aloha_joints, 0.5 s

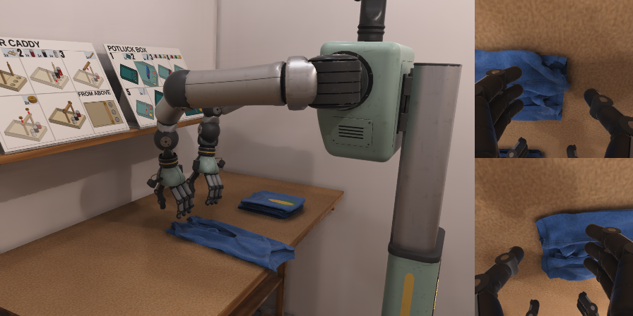R joints 88 20 -111 77 -61 6 -23, 591 -83 890, 1 14 -99, -99 14 1, 73, tips 0 -46 145, 23 45 147, 0 45 147, -23 45 147. L joints 86 12 -108 64 -66 10 -44, 613 56 887, -2 -13 -99, 99 -14 0, 74, tips 0 46 145, 23 -45 147, 0 -45 147, -23 -45 147. Torso joints 807. Base. Camera -178 1139 1363, 45 -86 -22, -88 -47 4
[1.494, 0.207, -1.886, 1.110, -1.145, 0.168, -0.770, 0.59, 0.000, 0.046, 0.145, 0.023, -0.045, 0.147, 0.000, -0.045, 0.147, -0.023, -0.045, 0.147, 1.536, 0.344, -1.931, 1.344, -1.071, 0.108, -0.404, 0.58, 0.000, -0.046, 0.145, 0.023, 0.045, 0.147, 0.000, 0.045, 0.147, -0.023, 0.045, 0.147, 0.807, 0.000, 0.000, 0.000]

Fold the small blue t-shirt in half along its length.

[1.416, 0.071, -1.963, 0.852, -1.133, 0.254, -0.866, 0.49, 0.000, 0.040, 0.145, 0.023, -0.040, 0.147, 0.000, -0.040, 0.147, -0.023, -0.039, 0.147, 1.452, 0.225, -1.984, 1.099, -1.056, 0.197, -0.507, 0.50, 0.000, -0.042, 0.145, 0.023, 0.040, 0.147, 0.000, 0.040, 0.147, -0.023, 0.039, 0.147, 0.807, 0.000, 0.000, 0.000]
